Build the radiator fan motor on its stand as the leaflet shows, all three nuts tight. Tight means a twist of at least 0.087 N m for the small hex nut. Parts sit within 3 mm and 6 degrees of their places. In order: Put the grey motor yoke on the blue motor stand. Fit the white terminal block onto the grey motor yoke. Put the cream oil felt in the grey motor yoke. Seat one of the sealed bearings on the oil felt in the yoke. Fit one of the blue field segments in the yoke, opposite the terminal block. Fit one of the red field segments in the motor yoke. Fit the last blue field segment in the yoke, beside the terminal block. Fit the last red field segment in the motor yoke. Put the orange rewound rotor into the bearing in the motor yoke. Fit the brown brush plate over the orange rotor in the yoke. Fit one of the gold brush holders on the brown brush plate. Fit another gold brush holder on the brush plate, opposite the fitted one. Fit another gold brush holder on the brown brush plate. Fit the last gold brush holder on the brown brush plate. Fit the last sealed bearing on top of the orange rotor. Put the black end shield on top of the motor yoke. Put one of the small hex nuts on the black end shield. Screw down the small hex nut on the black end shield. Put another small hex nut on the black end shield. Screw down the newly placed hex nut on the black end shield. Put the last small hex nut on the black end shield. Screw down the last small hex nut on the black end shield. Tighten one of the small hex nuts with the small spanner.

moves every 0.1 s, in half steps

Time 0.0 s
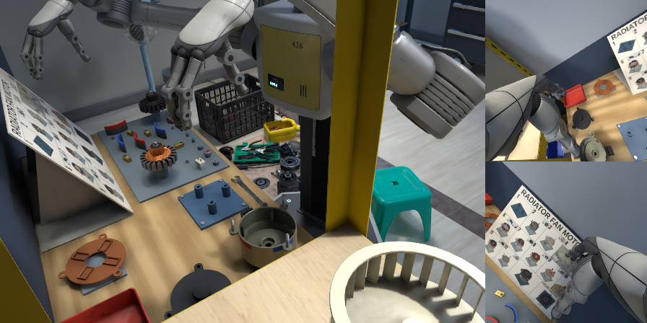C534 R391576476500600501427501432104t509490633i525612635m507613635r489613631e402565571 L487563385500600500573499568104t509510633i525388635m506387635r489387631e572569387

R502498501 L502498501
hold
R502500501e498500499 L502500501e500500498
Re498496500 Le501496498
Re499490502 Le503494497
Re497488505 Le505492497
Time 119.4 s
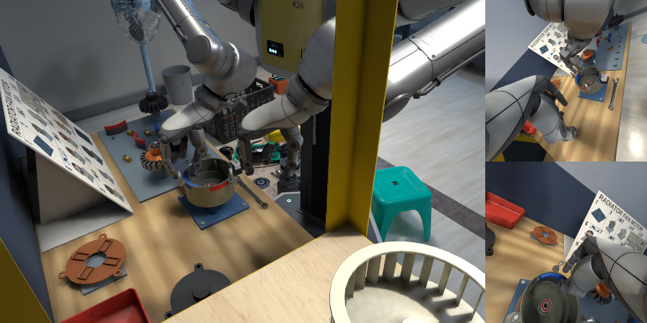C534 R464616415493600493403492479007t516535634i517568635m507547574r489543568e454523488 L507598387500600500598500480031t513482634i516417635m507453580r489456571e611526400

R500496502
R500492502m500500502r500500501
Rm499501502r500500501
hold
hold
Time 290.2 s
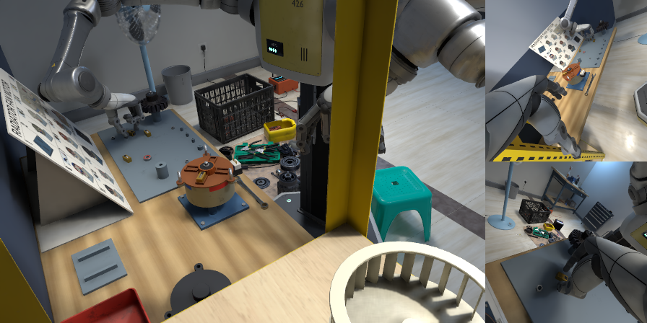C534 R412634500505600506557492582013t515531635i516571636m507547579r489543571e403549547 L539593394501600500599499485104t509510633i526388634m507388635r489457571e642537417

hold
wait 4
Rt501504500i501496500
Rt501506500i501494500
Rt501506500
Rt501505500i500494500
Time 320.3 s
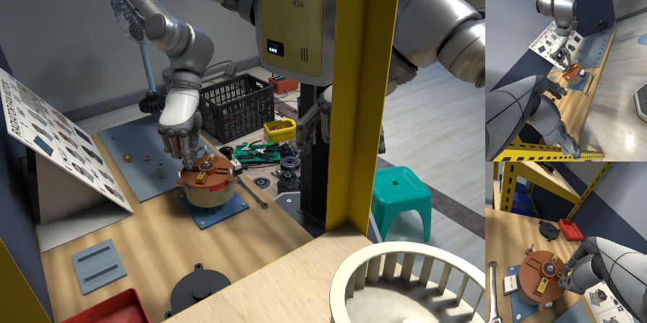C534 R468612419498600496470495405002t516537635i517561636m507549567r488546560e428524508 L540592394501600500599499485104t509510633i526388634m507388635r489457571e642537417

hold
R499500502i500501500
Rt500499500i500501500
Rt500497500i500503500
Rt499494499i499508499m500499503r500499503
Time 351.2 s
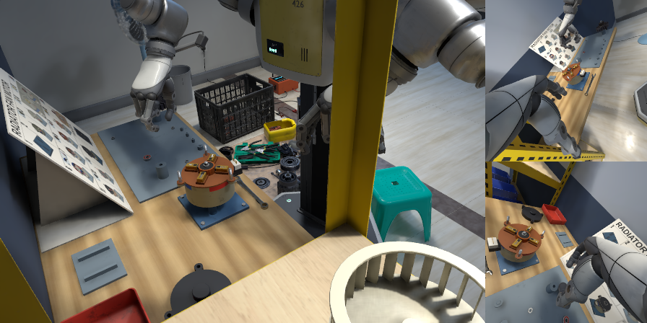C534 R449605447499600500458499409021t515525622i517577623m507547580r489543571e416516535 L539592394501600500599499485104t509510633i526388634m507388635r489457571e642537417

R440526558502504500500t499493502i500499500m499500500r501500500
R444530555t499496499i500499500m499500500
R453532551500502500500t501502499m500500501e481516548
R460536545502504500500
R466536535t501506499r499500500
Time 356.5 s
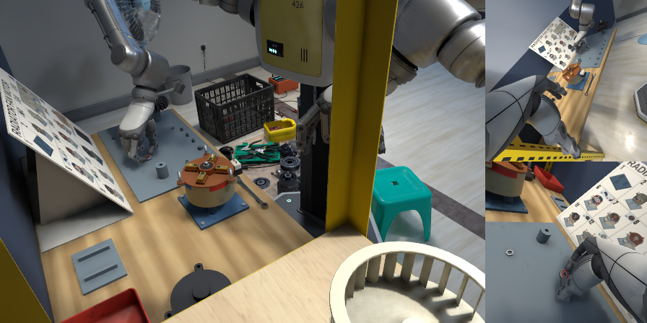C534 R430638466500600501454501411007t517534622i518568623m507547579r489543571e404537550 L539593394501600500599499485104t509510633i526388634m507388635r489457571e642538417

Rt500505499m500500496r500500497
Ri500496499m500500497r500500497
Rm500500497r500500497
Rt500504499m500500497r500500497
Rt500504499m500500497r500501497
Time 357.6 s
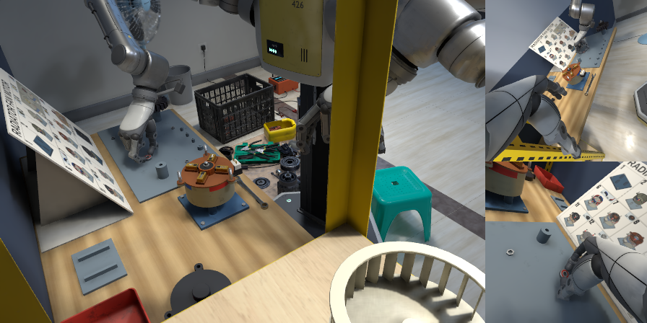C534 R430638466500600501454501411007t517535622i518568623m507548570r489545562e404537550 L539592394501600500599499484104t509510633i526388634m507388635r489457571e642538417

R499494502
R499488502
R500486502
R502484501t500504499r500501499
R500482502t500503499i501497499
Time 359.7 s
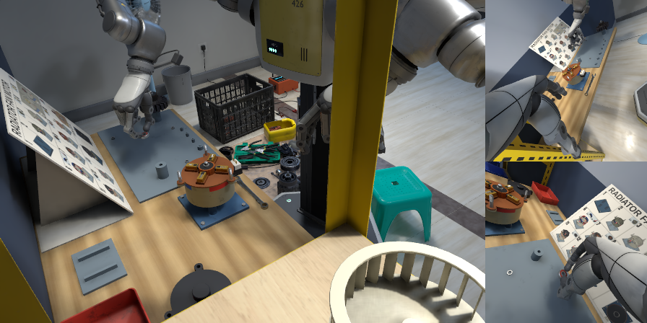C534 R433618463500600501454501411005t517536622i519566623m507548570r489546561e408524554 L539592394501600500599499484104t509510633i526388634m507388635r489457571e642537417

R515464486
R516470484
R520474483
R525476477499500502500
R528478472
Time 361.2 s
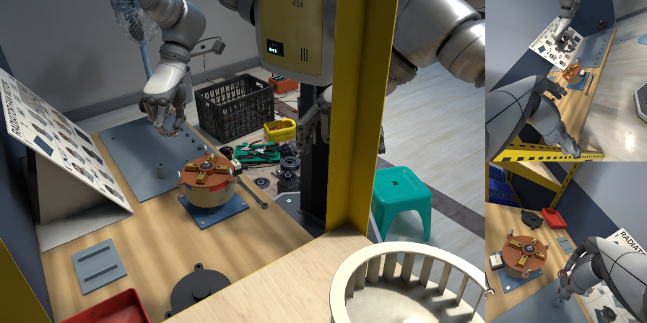C534 R459603435495600499454497411005t517536622i519566623m507548570r489546561e424515521 L539593394501600500599499484104t509510633i526388634m507388635r489457571e642537417

R537498466
R538498464498500500500
R536498464
R531500467
R528500470
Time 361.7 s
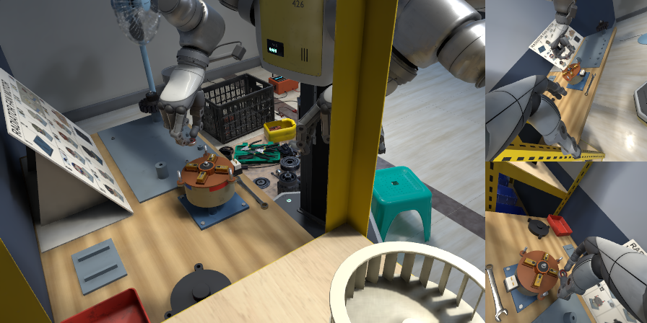C534 R469603424494600499454496411005t517536622i519566623m507548570r489546561e432517509 L540593394501600500599499485104t509510633i526388634m507388635r489457571e642537417

R525500475
R522504482
R517512485
R514522488e515514476
R510526491e513516478
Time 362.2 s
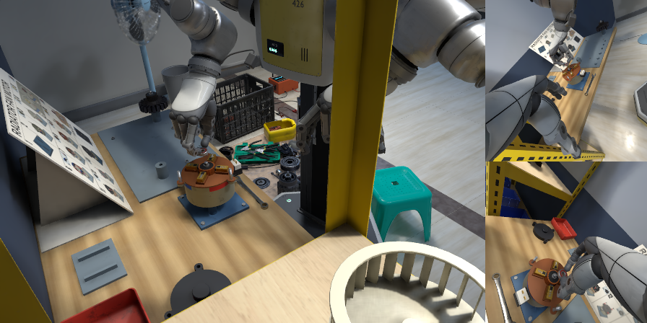C534 R475607419494600499454496411005t517536622i519566623m507548570r489546561e437519503 L539592394501600500599499485104t509510633i526388634m507388635r489457571e642537417

R505516497e507512486
R502506501
hold
R499498504
hold
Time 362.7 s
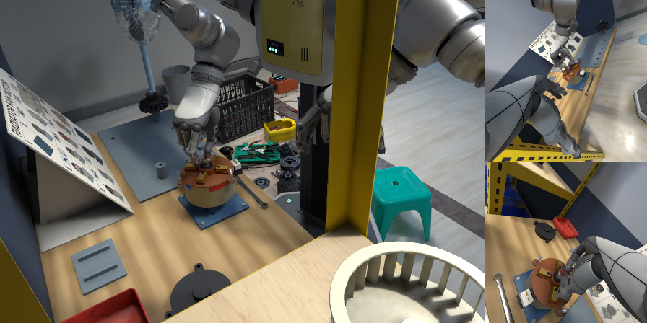C534 R475609418494600499454496411005t517536622i519566623m507548570r489546561e437520501 L539592394501600500599499484104t509510633i526388634m507388635r489457571e642537417

hold
R500498502
R500500500
hold
R499500502
hold
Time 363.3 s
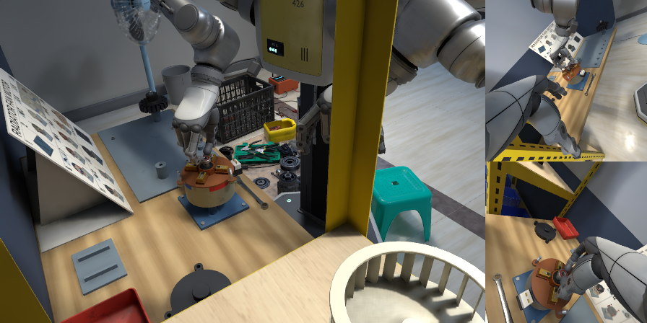C534 R475609417494600499454496411005t517536622i519566623m507548570r489546561e437521501 L539593394501600500599499485104t509510633i526388634m507388635r489457571e642537417

R499500504
R501500504
hold
R500498502
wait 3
R501500504
R501502504
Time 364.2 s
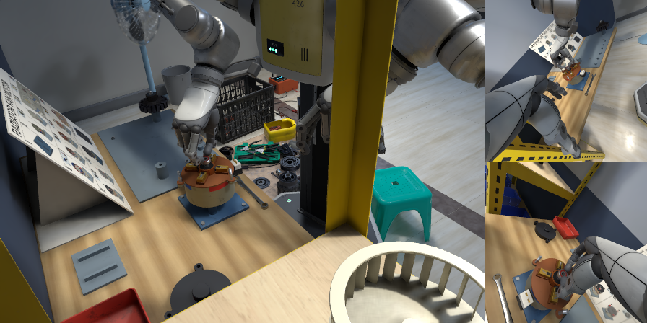C534 R475610417494600499454496411005t517536622i519566623m507548570r489546561e437521501 L539593394501600500599499484104t509510633i526388634m507388635r489457571e642537417

hold
R499500504
R499500504
R499502502
R500502502
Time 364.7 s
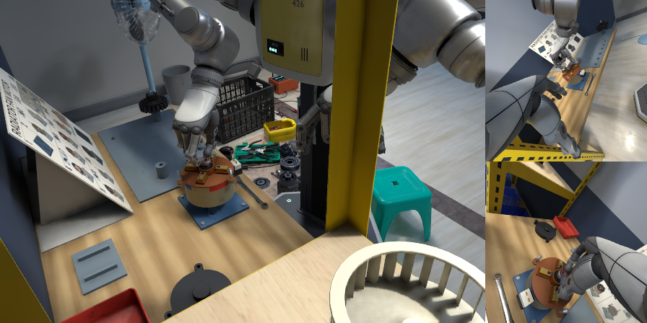C534 R475611417494600498454496411005t517536622i519566623m507548570r489546561e437521501 L539592394501600500599499485104t509510633i526388634m507388635r489457571e642537417

R500502502
R500502502
R501502504
hold
R501500504
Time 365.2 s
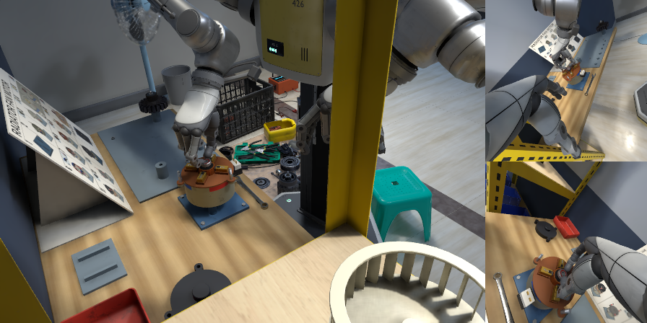C534 R475611417494600499454496411005t517536622i519566623m507548570r489546561e437522500 L539593394501600500599499485104t509510633i526388634m507388635r489457571e642537417

R500500502
R500500502
hold
hold
hold
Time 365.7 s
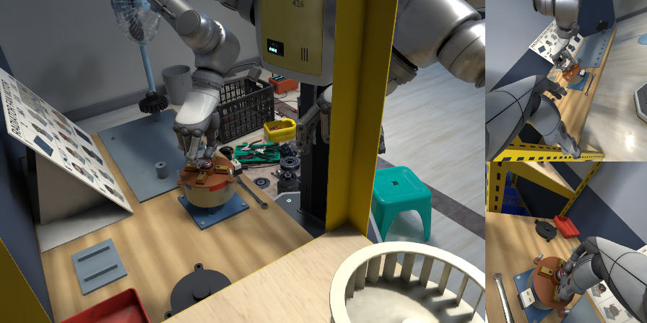C534 R475612417494600499454496411005t517536622i519566623m507548570r489546561e437522500 L539592394501600500599499484104t509510633i526388634m507388635r489457571e642537417

R501500504
hold
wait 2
Rt501502499i500498499
Rt500499500i500500501
Ri500501500
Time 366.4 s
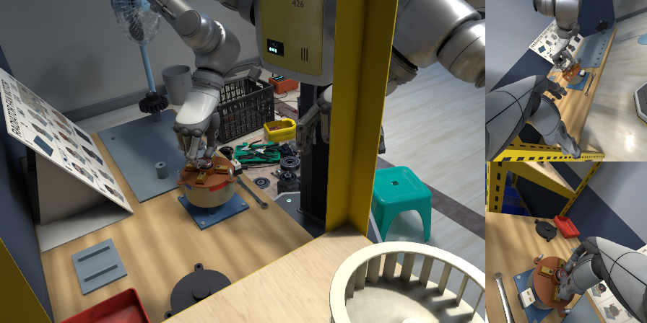C534 R475612417494600498454496411004t517536622i519566623m507548570r489546561e437522500 L539593394501600500599499485104t509510633i526388634m507388635r489457571e642537417

hold
Rt500498500i500502500
Ri500502500
Rt499494500i499506500
Rt499491500i499508500m500499505r500498505
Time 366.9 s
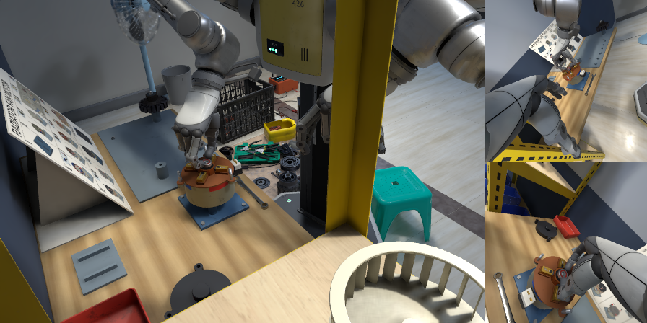C534 R475612417494600499454496411009t517534622i519569623m507548570r489546561e437522500 L539593394501600500599499484104t509510633i526388634m507388635r489457571e642537417

Rm500499507r500498507
Rm500499508r500498507
Rm500500506r500499505
hold
Ri499500500r500500502
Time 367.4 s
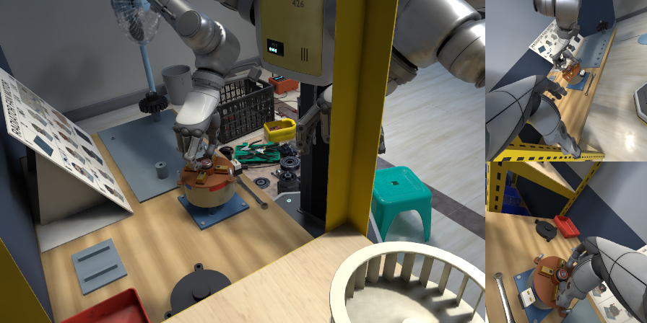C534 R475612417494600499454496411019t516526622i518575623m507547580r489543570e437522500 L539592394501600500599499485104t509510633i526388634m507388635r489457571e642537417

hold
R500494502
R500486502
R501476504500498500500
R501470504501496498500
R499468502501494496500
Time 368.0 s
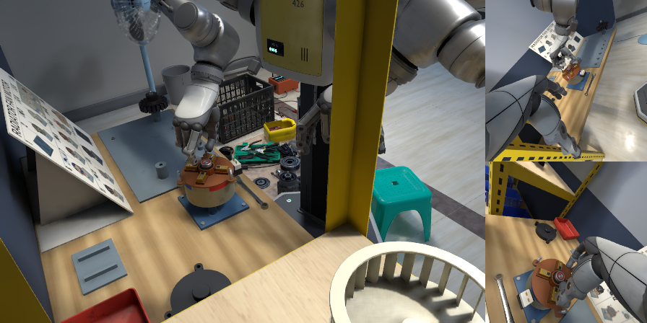C534 R475608417495600499456497410019t516526622i517575623m507547580r489543571e437520502 L540593394501600500599499484104t509510633i526388634m507388635r489457571e642537417

R498468499502492493500
R500470498502492493500
R500472498501492496500
R500482500501494496500
R500492500
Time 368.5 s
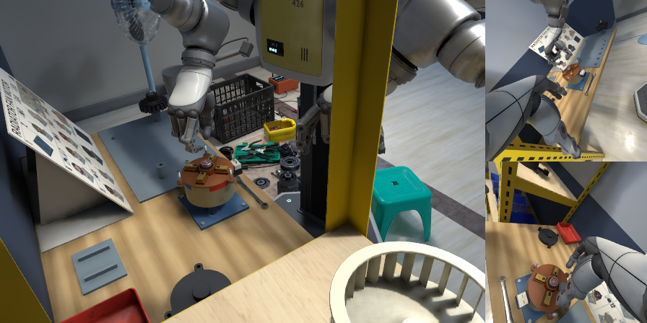C534 R475601417499600501462500408019t516526622i517575623m507547580r489543571e434519505 L539592394501600500599499484104t509510633i526388634m507388635r489457571e642537417

R500496502
hold
hold
Rt500498502i500504501m500500501
Rt497487508i500520503m499505514r500500506
Rt494468510i502536501m498531536r498512531
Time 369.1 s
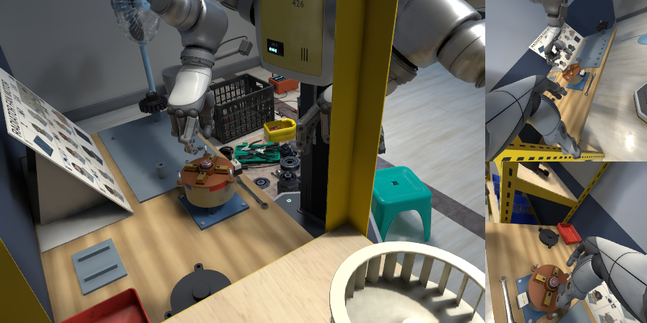C534 R476601416500600501462501408034t514519627i517588626m506549588r489543575e434519505 L539592394501600500599499485104t509510633i526388634m507388635r489457571e642537417

Rt492451501i504550493m499567537r496552549
Rt493448485i507545487m501585518r497586535
Ri506530487m502566497r500581509
Ri504514492m501533491r503547491
Rm500511495r503517492
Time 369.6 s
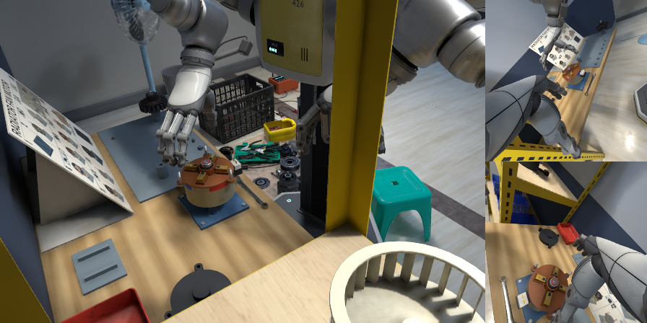C534 R476601416500600501462501408104t507472625i525642612m506640614r488635614e434519505 L539593394501600500599499484104t509510633i526388634m507388635r489457571e642537417

Rr501510493
Rm500502499r500507495
hold
R498498500t500501500i500499501m500498501r500499501
R493500487500496500500t501505503i500495505m500494505r500495505
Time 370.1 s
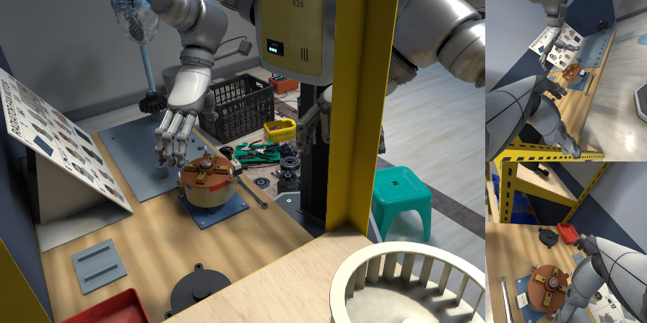C534 R475601416500600501462501407104t506462615i525642612m506642613r488642609e434519505 L540592394501600500599499484104t509510633i526388634m507388635r489457571e642537417

R484502471500494500500t501507507i500492508m500491508r500491508
R477504458500492500500t501510509i500490510m500490510r500490510
R473504451500490500500t501512508i500489509m500489509r500489510
R475504449498490500500t501512506i500489509m500489509r500489509
R472504445498490500500t501509504i500493505m500495504r500494504
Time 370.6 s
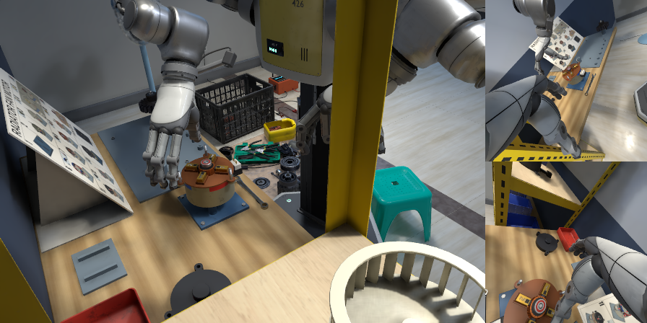C534 R469602402500600502471502404104t507478627i525627627m506626627r489626624e433527501 L539593394501600500599499485104t509510633i526388634m507388635r489457571e642537417

R474504445498490500500i500494504m500495504r500495504
R474502447498492500500t499499501i500497501m500499500r500497502
R476502452498492500500t498499500i500493503m500496501r500497502
R480502462496494501500t499492496i500498501m500498501
R488500478496496501500t500497498
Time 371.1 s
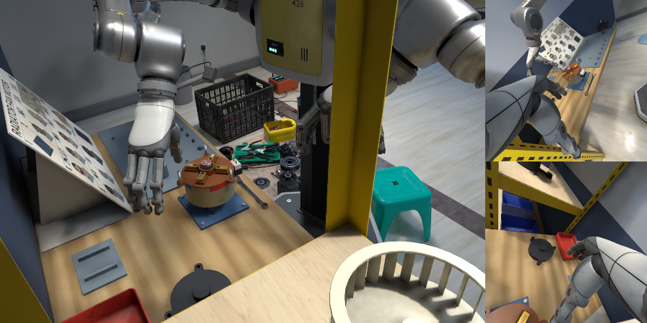C534 R463603389500600502478501403104t507477628i525620630m506622630r489622626e436537495 L539593394501600500599499485104t509510633i526388634m507388635r489457571e642537417

Rt500498498
Rt500502500
Rt500503500
Rt501504501
Rt500502501i500499501m500499501
Rt500501500i500501500 L499498504 B500501500
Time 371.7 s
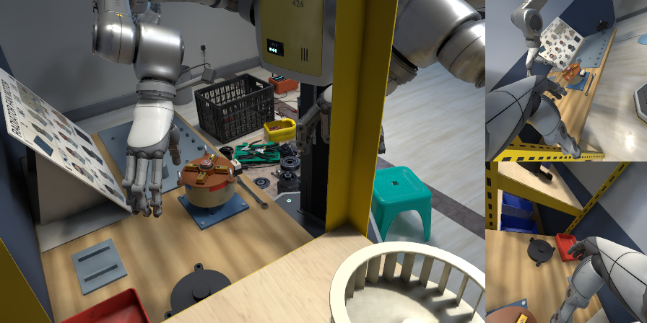C534 R463603388499600501478501402104t508480628i525620630m506621631r489622626e436538494 L539593394501600500599499485104t509510633i526388634m507388635r489457571e642537417

Rt500504501i500499500m500499500 L498498509 B501502500
Rt500501501i500501500 L497498511 B501504500
Rm500501500 L493498514 B501506500
Rt500499500m500501500 L494498516 B501508500
L492498518 B502509500
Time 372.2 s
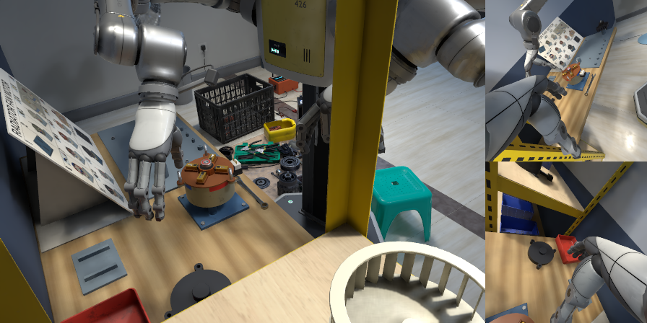C534 R464603386499600501478501402104t508481629i525622630m506621631r489622626e438538492 L540592394501600500599499485104t509510633i526388634m507388635r489457571e643537415

Ri500499500 L489498521 B503510500
L487498524 B503511500
L486498526 B503513500
L486498528 B503514500
L486498528 B503515500
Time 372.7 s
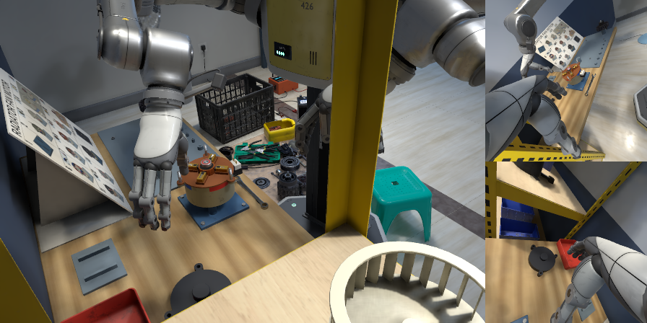C534 R468603380499600501478501402104t508482628i525620630m506621631r489622626e441538486 L539593394501600500599499485104t509510633i526388634m507388635r489457571e645535408

L487498530 B503515500
L485498531 B503515499
L483496531 B504516499
L484496533 B504516500
L485498531 B504515500
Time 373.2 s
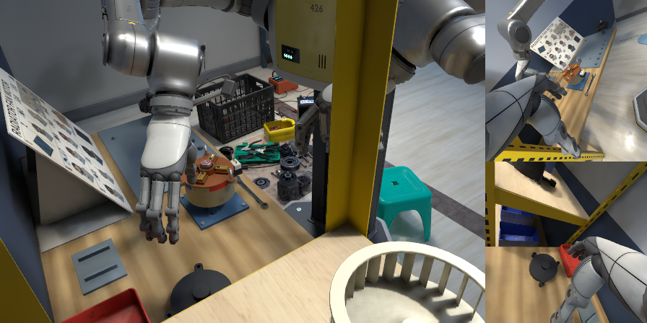C534 R472603372499600501478501402104t508482628i525620630m506621631r489622626e445538479 L539592394501600500599499484104t509510633i526388634m507388635r489457571e647533398

L485498531 B503515500
L484498529 B503515500
L488498528 B503513500
L488498526 B503512500
L487496524 B502511500
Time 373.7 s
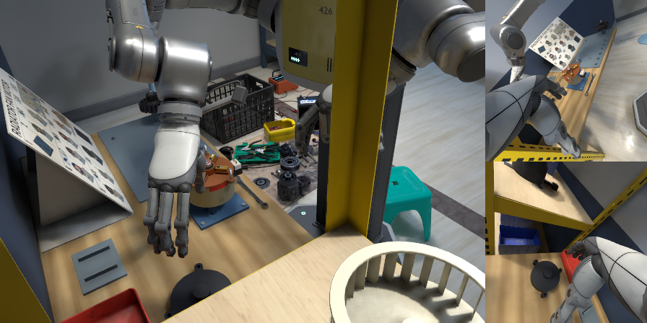C534 R476603366499600501478501402104t508482628i525620630m506621631r489622626e449538472 L539592394501600500599499484104t509510633i526388634m507388635r489457571e647531389

L489498521 B502510500
L492498518 B502509500
L494498516 B502508500
L495498512 B501506500
L496498509 B501503500
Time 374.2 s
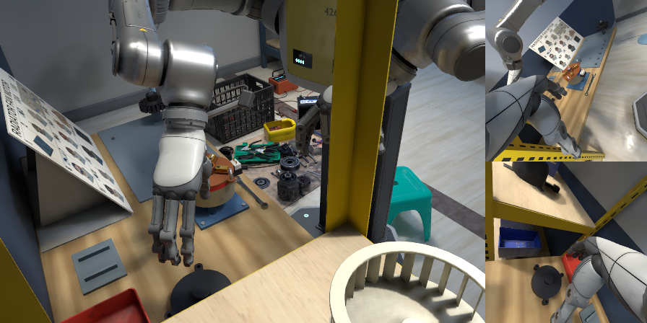C534 R478603362499600501478501402104t508482628i525620630m506621631r489622626e452538468 L539593393501600500599499484104t509510633i526388634m507388635r489457571e647530384

L498496509 B501502500
hold
hold
hold
hold
hold
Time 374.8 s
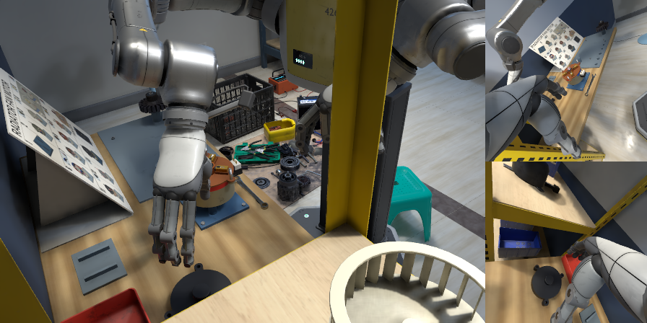C534 R478603362499600501478501402104t508482628i525620630m506621631r489622626e452538468 L539592394501600500599499484104t509510633i526388634m507388635r489457571e647530383

R500508498
R500520490
R499528488
R499532488
R499534488
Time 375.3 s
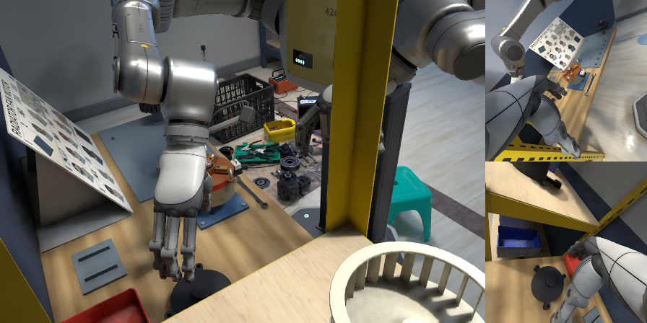C534 R478609359499600501478501402104t508482628i525621630m506621631r489622626e454543465 L539592394501600500599499484104t509510633i526388634m507388635r489457571e647530383

R499536488
R501538489
R502540493
R501542496
R500542498
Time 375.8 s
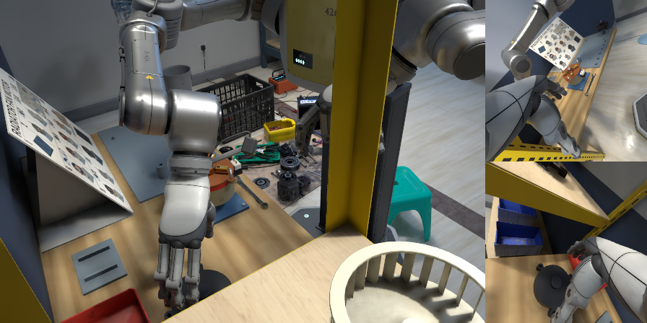C534 R478621355499600501478501402104t508482628i525621630m506621631r489622626e456551462 L539592394501600500599499484104t509510633i526388634m507388635r489457571e647530383

R500542500
R500538498
R500538500
R501536504
R499530504
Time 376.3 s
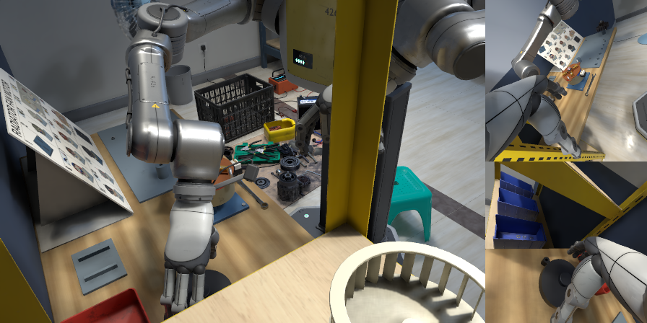C534 R478632354499600501478501402104t508482628i525621630m506621631r489622626e458558460 L539592394501600500599499484104t509510633i526388634m507388635r489457571e647530383

R499524504
R501514504
hold
hold
hold
Rt500504502i500497502m500496502r500496502
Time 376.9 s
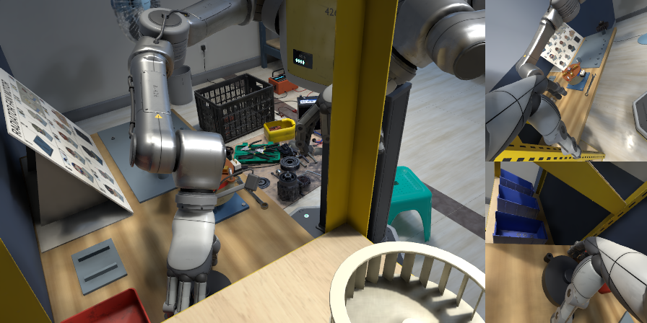C534 R478636354499600501478501402104t508482628i525621630m506621631r489622626e458560460 L539592394501600500599499484104t509510633i526388634m507388635r489457571e647530383

Rt501507504i500493504m500493504r500493504
Rt501510505i500490505m500490504r500490505
Rt501511504i500489504m500489503r500489503
Rt502510502i500489502m500489501r500489501
Rt501509500i500494500m500498500r500495500
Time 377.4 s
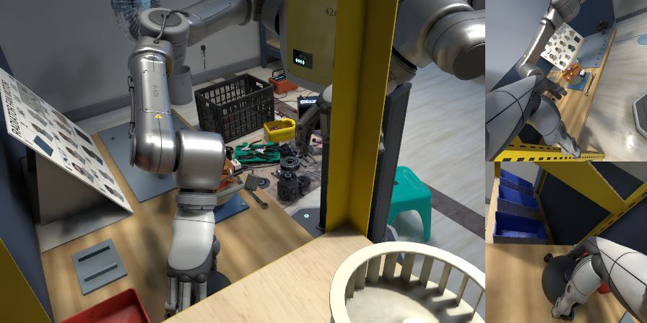C534 R478636354499600501478501402101t509492633i525608636m506610635r489608631e458560460 L539592394501600500599499484104t509510633i526388634m507388635r489457571e647530383

Rt499502500i500499500m500498500r500496500
Rt500514503i500495502m500496501
Rt500525504i499487503m500491501r500496501
Rt500529503i499485503m500491501r500495501
Rt500531503i499483501m500487500
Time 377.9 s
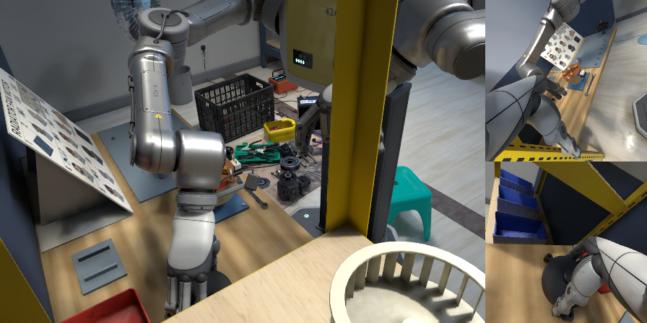C534 R478636354499600501478501402098t509494634i525606636m506609635r488606631e458560460 L539592394501600500599499484104t509510633i526388634m507388635r489457571e647530383

Rt500531503i499483501r500496501
Rt500531503
Rt500532503m500489500
Rt500532503
Rt500532503
Rt500532503r501497500
Rt500532503
Rt500532503
Rt500532503r500496500
Rt500532503
R499496504t500532503
R500494502t500532503r501495501
R500490502t500532503
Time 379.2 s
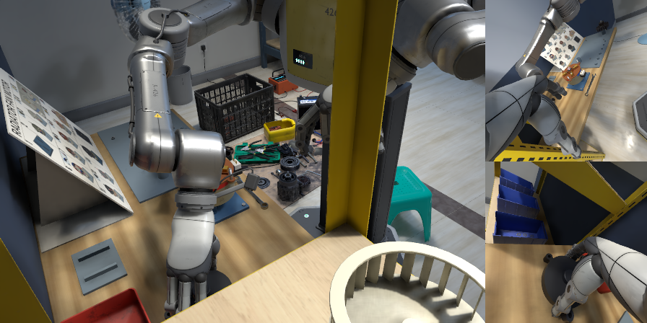C534 R478636354499600501478501402098t509493634i525605636m506608635r489606631e458560460 L539592394501600500599499484104t509510633i526388634m507388635r489457571e647530383

R500486502t500532503
R501484504t500532503r501496500
R501484504t500532503
R500484502t500532503
R501484504t500532503i498484502
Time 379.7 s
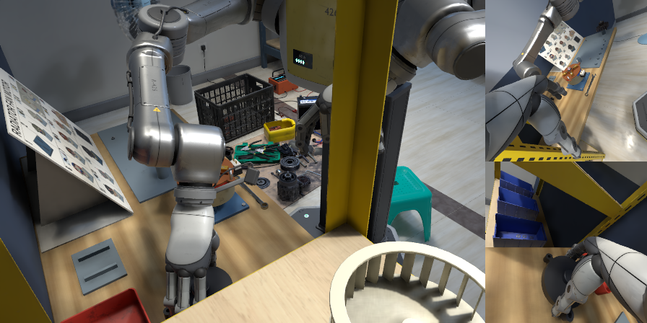C534 R478632354499600501478501402098t509493634i525605636m506608635r489606631e458558460 L539592394501600500599499484104t509510633i526388634m507388635r489457571e647530383

R499486504t501532503r500495501
R499488504t501532503
R500490502t501532503
Rt501532503r501496501
Rt501532503
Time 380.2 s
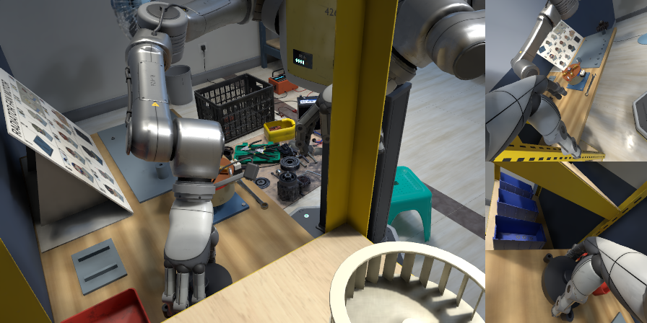C534 R478630354499600501478501402098t509493634i525605636m506608635r489606631e458557460 L539592394501600500599499484104t509510633i526388634m507388635r489457571e647530383

Rt501532503
Rt501532503r501497500
Rt501532503
Rt501532503
Rt501531503r500496500
Rt501531503
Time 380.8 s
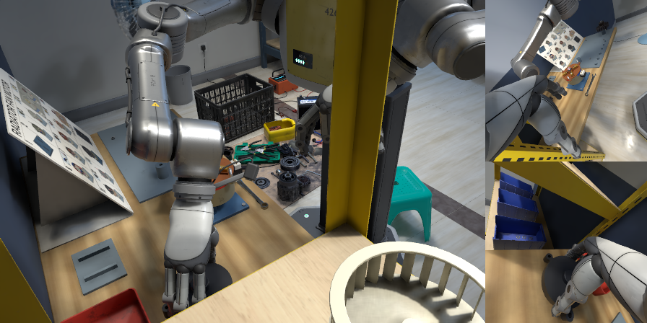C534 R478630354499600501478501402098t509493634i525605636m506608635r489606631e458557460 L539592394501600500599499484104t509510633i526388634m507388635r489457571e647530383

R499488504t501531503
R500474506t501532503r501495501
R501464506t501532503
R501460506t501531503m500488501
R500458508t501531503r501496500
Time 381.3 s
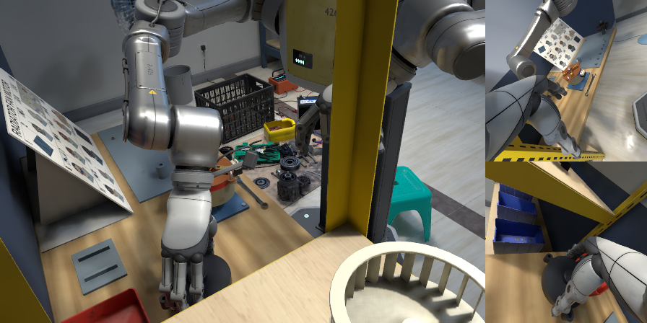C534 R478624355499600501478500402098t509493634i525605636m506608635r489606631e457553461 L539592394501600500599499484104t509510633i526388634m507388635r489457571e647530383

R500456510t501531503i498484501
R499456513t501532503
R500458516t501532503
R499458521t501532503r501495501
R502458526t501531503
